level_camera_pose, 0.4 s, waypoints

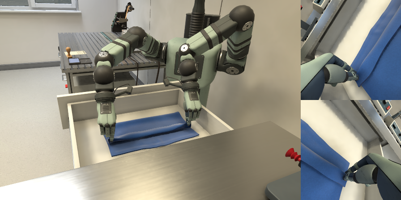R -111 421 548, 0 100 1, 18 1 -98, 0, tips 12 37 105, 14 48 107, 6 37 53, -9 36 47. L 160 421 659, 0 100 1, -18 -1 98, 0, tips 12 -37 105, 13 -49 107, 5 -38 53, -9 -36 47. Camera 1221, 2 45 89, 100 -4 0
R472605387500600501518501402000t500500500i500500500m500500500r500500500 L540605415500600501482499598000t500500500i500500500m500500500r500500500

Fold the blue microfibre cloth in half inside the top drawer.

R473606386500600501518501402000t507540475i509459472r500499500 L540606414t506460474i508538475
